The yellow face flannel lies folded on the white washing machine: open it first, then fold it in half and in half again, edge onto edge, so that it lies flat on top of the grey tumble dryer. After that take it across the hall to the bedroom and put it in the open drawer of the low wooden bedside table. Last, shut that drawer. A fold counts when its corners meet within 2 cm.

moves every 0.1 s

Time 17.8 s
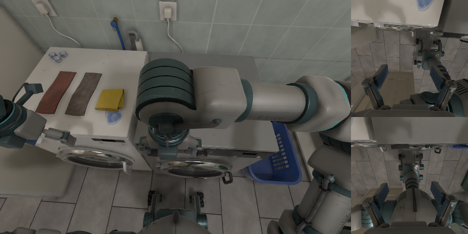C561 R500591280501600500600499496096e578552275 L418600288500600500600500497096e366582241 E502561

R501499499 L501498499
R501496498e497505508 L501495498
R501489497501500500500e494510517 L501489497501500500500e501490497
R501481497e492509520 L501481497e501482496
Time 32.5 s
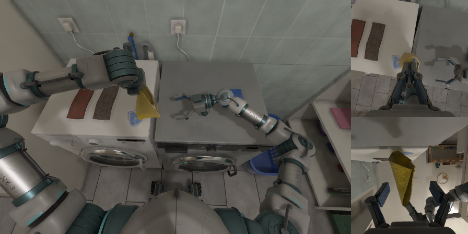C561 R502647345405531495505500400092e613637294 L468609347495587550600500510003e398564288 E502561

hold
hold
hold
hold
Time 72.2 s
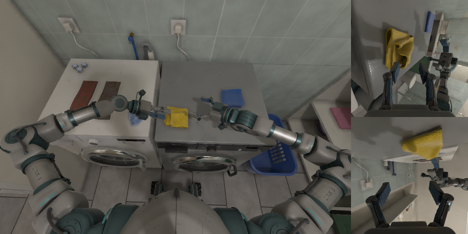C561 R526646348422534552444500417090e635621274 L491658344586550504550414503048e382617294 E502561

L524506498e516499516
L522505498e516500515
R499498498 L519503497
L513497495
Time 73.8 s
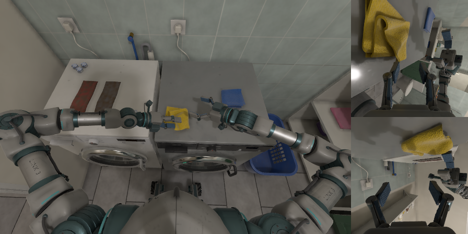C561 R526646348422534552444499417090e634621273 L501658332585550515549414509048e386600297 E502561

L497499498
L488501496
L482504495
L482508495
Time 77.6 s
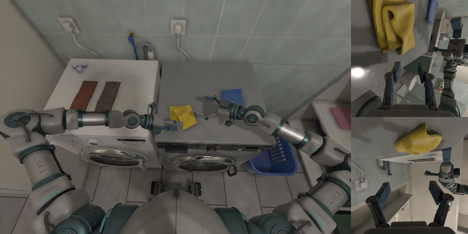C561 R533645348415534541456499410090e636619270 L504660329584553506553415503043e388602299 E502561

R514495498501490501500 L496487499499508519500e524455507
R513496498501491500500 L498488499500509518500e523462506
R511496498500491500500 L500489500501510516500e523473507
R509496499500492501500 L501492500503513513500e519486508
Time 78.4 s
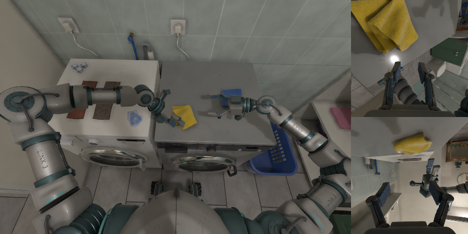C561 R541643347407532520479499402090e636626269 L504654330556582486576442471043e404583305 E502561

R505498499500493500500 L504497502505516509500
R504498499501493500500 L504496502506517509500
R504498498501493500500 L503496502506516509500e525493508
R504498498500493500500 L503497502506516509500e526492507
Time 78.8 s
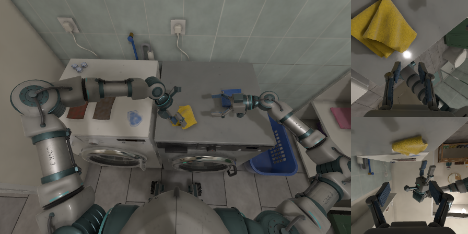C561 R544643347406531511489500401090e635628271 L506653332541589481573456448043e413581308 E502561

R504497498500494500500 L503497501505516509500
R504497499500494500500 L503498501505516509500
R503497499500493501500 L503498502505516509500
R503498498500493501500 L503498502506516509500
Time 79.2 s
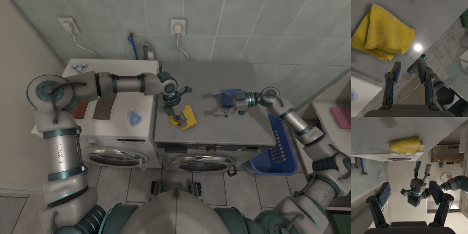C561 R546642347405530501499500400090e633628273 L507653333523595480563470429043e423579311 E502561

R503498498500493500500 L502499501506516509500
R502498498500495500500 L502500500506516507500e523495502
R501498499500497500500 L502500501507517505500
R501498499 L502500501508517503500
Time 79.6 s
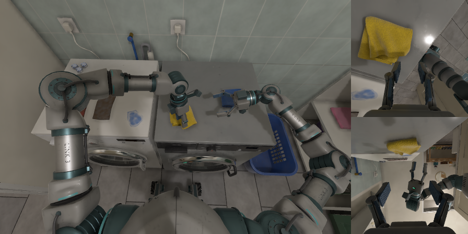C561 R547642346405530495505500400090e631629275 L508653334510598485546483413043e432576311 E502561

R501498499 L502500500508517501500
L502501500508517500500
R500498499 L502502500508518500500
L502502500508518500500e507500501
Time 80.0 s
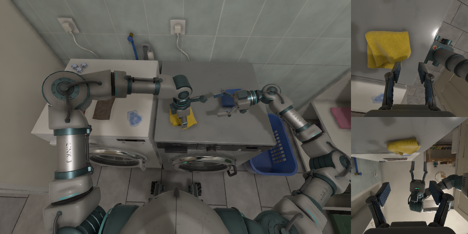C561 R548642346405530495505500400090e631629275 L510655334506600495521493403043e434576312 E502561

R500498499 L503502499507518501500
L503502499508517500500
L502504499508517500500
L501503500508517500500
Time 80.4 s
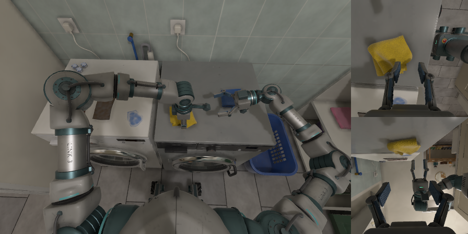C561 R548642347405530495505500400090e631629275 L511657334505600505496505400043e435576312 E502561

L502503500508517500500e504500500
Re499498503 L502503499508518500500
L502503499508518501500
L502502499508517501500
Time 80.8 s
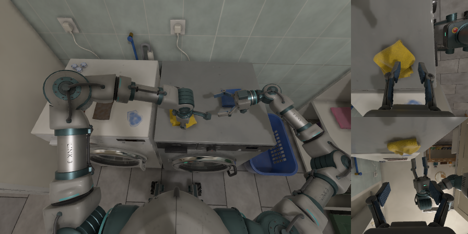C561 R548642346405530495505500400090e632628275 L513658335507599514470516406043e436575311 E502561

L502503499507517500500
L501502499505512500500
hold
hold
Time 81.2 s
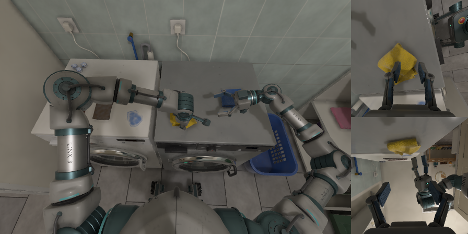C561 R548642346405530495505500400090e632628275 L513659334509598519457521412043e435575311 E502561

L499498499
hold
hold
L498498499
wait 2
L497516500e504509505
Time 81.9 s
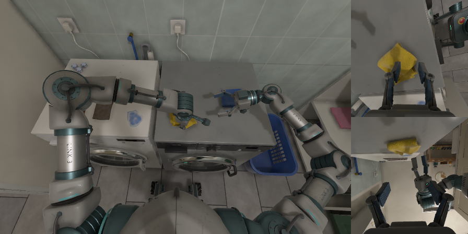C561 R548642346405530495505500400090e632628275 L513659334509598519457521412043e435575311 E502561

L496532501e506515508
L497531500e506516508
L498519499500500499488e505511505
L499508499e503507503
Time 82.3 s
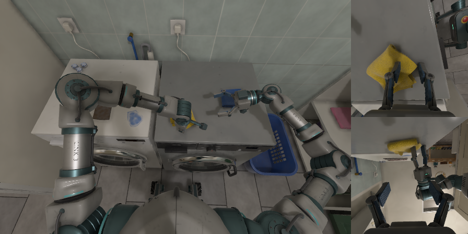C561 R548642346405530495505500400090e632628275 L512671335509598519457521412043e437580314 E502561

L500502500500500500478
L500502502
L499503500499500500490
L499503501
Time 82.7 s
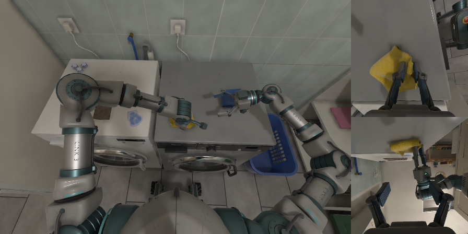C561 R548642347405530495505500400090e632628276 L513671336510598520457522412014e437581314 E502561

L499503500499500501493
L499503500499500501494
L499504500
hold
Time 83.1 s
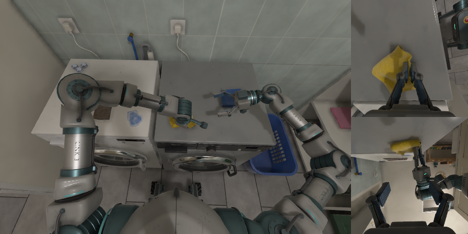C561 R548642347405530495505500400090e632628276 L513670337509598520457522412005e438581314 E502561

hold
R496498499 L498493500500493498500
R492498499 L497482501500485495490
R490498499 L497474502501482494500
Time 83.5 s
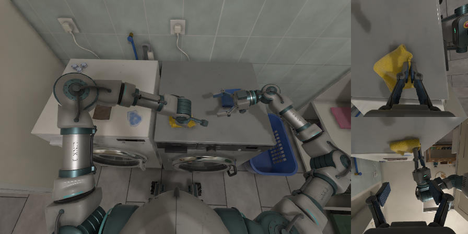C561 R546642346405530495505500400090e631628276 L513667337511597521467523408004e436579313 E502561

R490497498 L497471501501481494500
R491497498 L498471501501481494500e496483491
R491498499 L498472501501481494500
R491499499 L497472501502482494500
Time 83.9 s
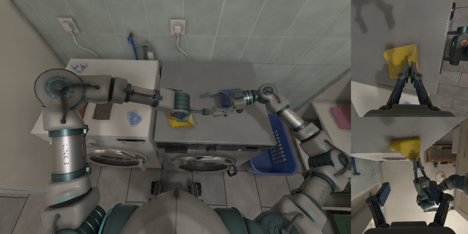C561 R543642346405530495505500400090e630628277 L512656338513596526496526404003e433571309 E502561

R491498499 L497473501502482494500
R491498498 L497473502501481494500
R491498498 L497473502501481494500
R491498499 L495472502501482494500e498485489
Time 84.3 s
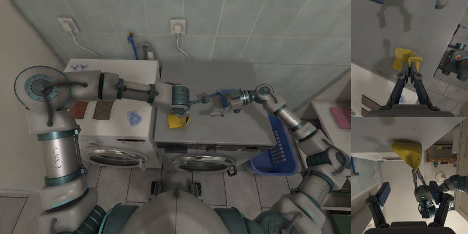C561 R539642346405530495505500400090e630628278 L511644339514594531524528407003e431566305 E502561

R491498499 L493472501502482494500
R492498499 L489473502502481494500
R492498499 L486474503501481494500
R492498499 L482474503501482495500
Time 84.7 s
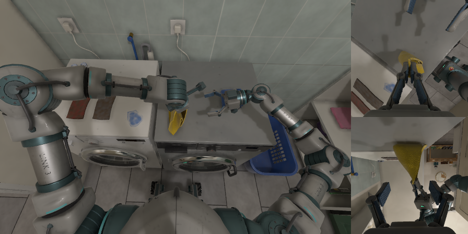C561 R536641346405530495505500400090e629629280 L507633340513592537551526418003e427559299 E502561

R491498499 L479474504501482495500
R492498498 L475474504502481494500e485489485
R492498498 L473475504502481494500e483490484
R492498498 L472474504501481494500e483492485
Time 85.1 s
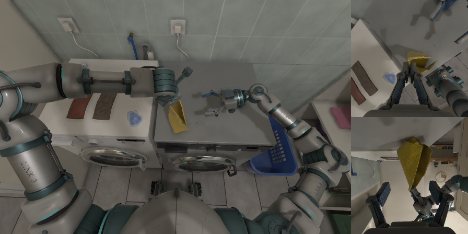C561 R533641346405530495505500400090e628629281 L498623342510590542573522435003e419554292 E502561

R492498499 L471474504501481494500e483494486
R492498499 L471475504501482495500e484494485
R493499499 L471475504502482495500e485496487
R493498499 L471474505502481494500e483503492
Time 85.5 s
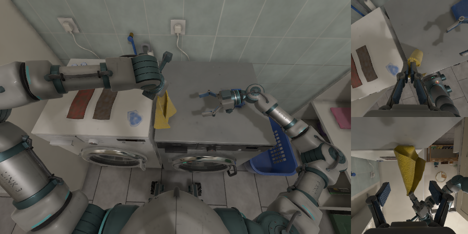C561 R530641346405530495505500400090e627629282 L486612345506589546589516458003e411552285 E502561

R493498499 L471474504501481494500e483505494
R492498499 L471475504501481494500e485505495
R492498499 L472475504502481495500e485507497
R492498498 L472476504502481495500
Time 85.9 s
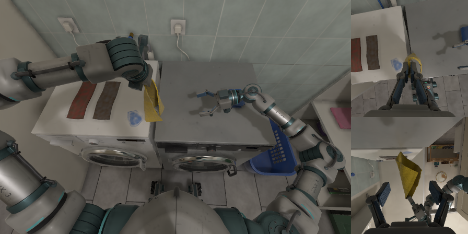C561 R528641346405530495505500400090e626629284 L474602347501587549598508484004e403554282 E502561

R491499499 L473478504501482495500
R487500499 L478484503501484495500e493503497
R483502498 L484493501502486496500e493508504
R478504498 L491504500501491497500
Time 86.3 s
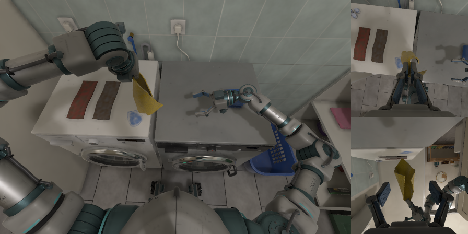C561 R522642346405530495505500400090e624630286 L465596348495587550600501508004e399556280 E502561

R474506499 L497513499
R470508499 L501520497
R467509499 L505523496
R467509498 L506525496
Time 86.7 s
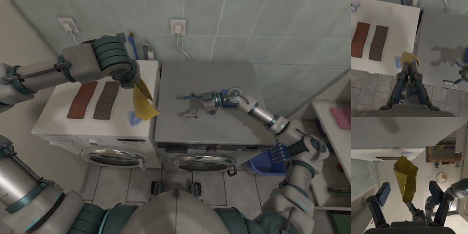C561 R510646346405530495506500400090e618632292 L465604348495587550599500510004e398559282 E502561

R469508498e482503515 L506523496
R481504498e488500510 L503514496
R493501499 L501504498
hold
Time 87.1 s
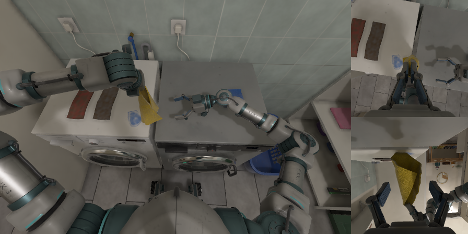C561 R502649346405530495505500400090e614633295 L467611347495587550599500510004e399560284 E502561

hold
hold
hold
R501498499 L501499498
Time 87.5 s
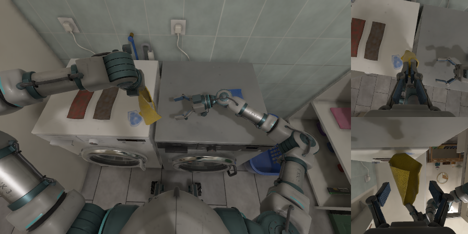C561 R502649346405530495505500400090e614633295 L467611347495587550599500510004e398560284 E502561

hold
hold
hold
hold
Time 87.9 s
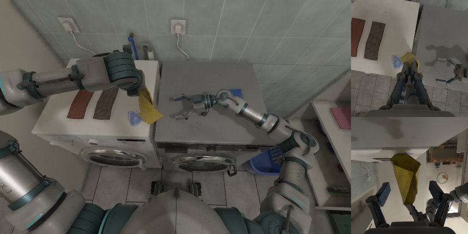C561 R502649346405530495505500400090e614633295 L467611347495587550599500510004e399560284 E502561

hold
hold
hold
hold
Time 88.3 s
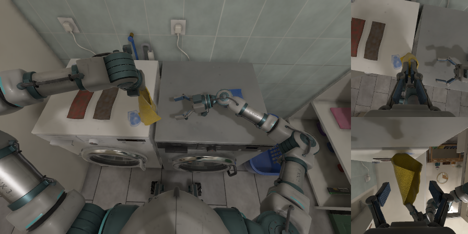C561 R502649346405530495505500400090e614633295 L467611347495587550599500510004e399560284 E502561

hold
hold
hold
hold
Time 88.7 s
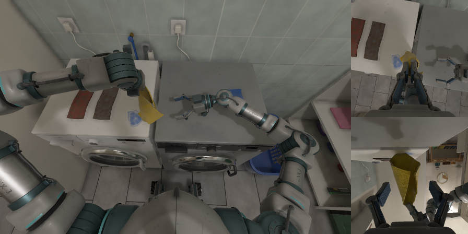C561 R502649346405530495505500400090e614633295 L467611347495587550599500510004e399560284 E502561

hold
hold
hold
hold
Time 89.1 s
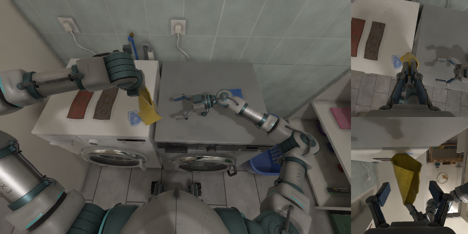C561 R502649346405530495505500400090e614633295 L467611347495587550599500510004e399560284 E502561

hold
hold
hold
hold
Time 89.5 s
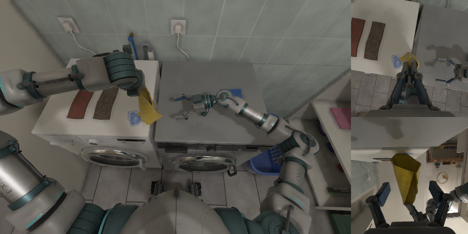C561 R502649346405530495505500400090e614633295 L467611347495587550599500510004e399560284 E502561

hold
hold
hold
hold
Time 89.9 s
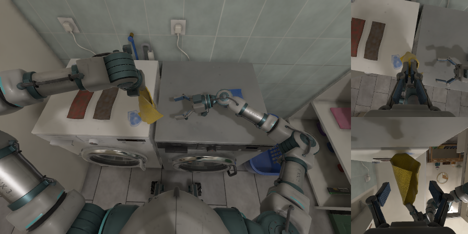C561 R502649346405530495505500400090e614633295 L467611347495587550599500510004e399560284 E502561

hold
hold
hold
hold
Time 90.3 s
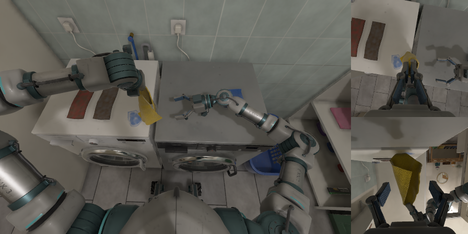C561 R502649346405530495505500400090e614633295 L467611347495587550599500510004e399560284 E502561

hold
hold
hold
hold
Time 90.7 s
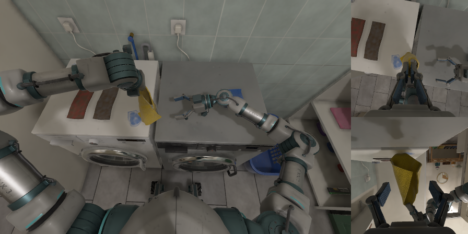C561 R502649346405530495505500400090e614633295 L467611347495587550599500510004e399560284 E502561

hold
hold
hold
hold
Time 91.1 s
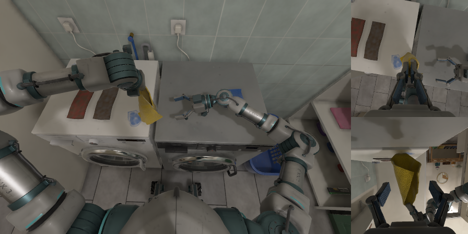C561 R502649346405530495505500400090e614633295 L467611347495587550599500510004e399560284 E502561

hold
hold
hold
hold
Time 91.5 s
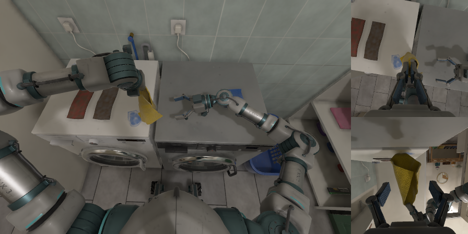C561 R502649346405530495505500400090e614633295 L467611347495587550599500510004e399560284 E502561

hold
hold
hold
hold
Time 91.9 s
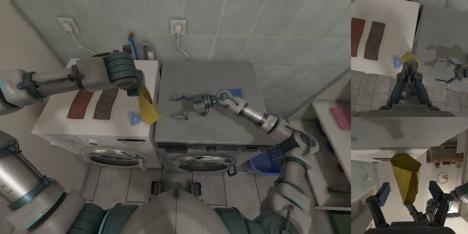C561 R502649346405530495505500400090e614633295 L467611347495587550599500510004e399560284 E502561

hold
hold
hold
hold
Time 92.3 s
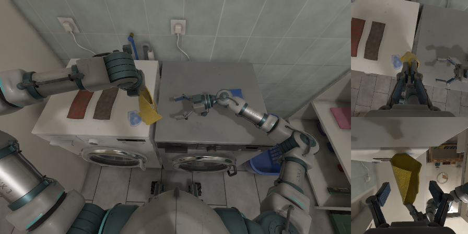C561 R502649346405530495505500400090e614633295 L467611347495587550599500510004e399560284 E502561

hold
hold
hold
hold
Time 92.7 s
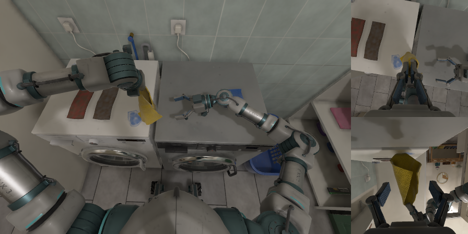C561 R502649346405530495505500400090e614633295 L467611347495587550599500510004e399560284 E502561

hold
hold
hold
hold
hold
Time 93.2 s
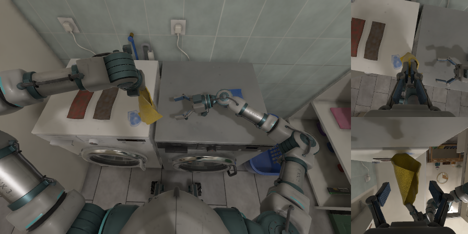C561 R502649346405530495505500400090e614633295 L467611347495587550599500510004e399560284 E502561

R486498491500500495481
R472499484501500490465
R466500483501500490500 L499498499
R469502487500500492465
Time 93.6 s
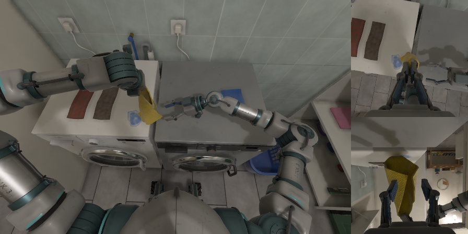C561 R491649341409541495505500400047e610626300 L467611347495587550599500510004e399560284 E502561

R474505492
R479507496
R488505498
R496500499
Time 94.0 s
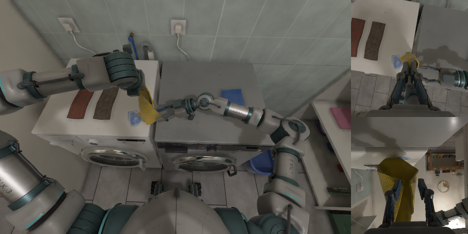C561 R484652339410543495505499400042e604624304 L467611347495587550599500510004e399560284 E502561

hold
R501498498501500500460
R501499498501500500460
R500499499500500500462
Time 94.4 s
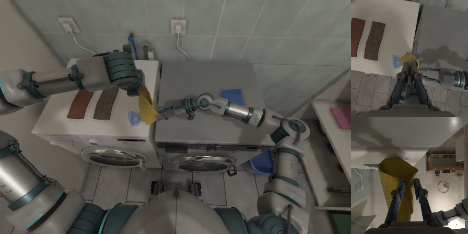C561 R484652339410543495505500400013e604624304 L467611347495587550599500510004e399560284 E502561

hold
hold
hold
hold
